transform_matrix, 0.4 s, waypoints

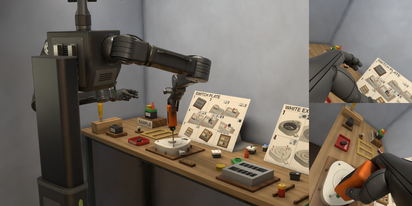R 529 -82 227, -2 -2 -100, 56 83 -3, 35, tips 20 19 104, 15 68 107, 2 66 105, -11 64 102, -23 66 92. L 483 117 311, 68 -69 -25, -72 -69 -7, 70, tips 12 2 104, 20 -81 105, 5 -81 105, -8 -34 55, -18 -33 50. Base. Camera -1007 -1252 669, 75 63 -20, 64 -77 -3
right matrix: -0.830 0.557 -0.020 0.529 0.557 0.830 -0.024 -0.082 0.003 -0.031 -1.000 0.227; gripper: 0.035; thumb: 0.020 0.019 0.104; index: 0.015 0.068 0.107; middle: 0.002 0.066 0.105; ring: -0.011 0.064 0.102; little: -0.023 0.066 0.092
left matrix: 0.125 -0.719 0.684 0.483 -0.229 -0.691 -0.685 0.117 0.965 -0.071 -0.252 0.311; gripper: 0.070; thumb: 0.012 0.002 0.104; index: 0.020 -0.081 0.105; middle: 0.005 -0.081 0.105; ring: -0.008 -0.034 0.055; little: -0.018 -0.033 0.050
base: 0.000 0.000 0.000

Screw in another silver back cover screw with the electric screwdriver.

right matrix: -0.892 0.452 -0.014 0.528 0.452 0.892 -0.018 -0.082 0.005 -0.022 -1.000 0.231; gripper: 0.020; thumb: 0.018 0.049 0.093; index: 0.016 0.061 0.107; middle: 0.003 0.045 0.098; ring: -0.010 0.062 0.101
left matrix: 0.113 -0.716 0.688 0.482 -0.233 -0.693 -0.682 0.118 0.966 -0.083 -0.246 0.311; gripper: 0.071
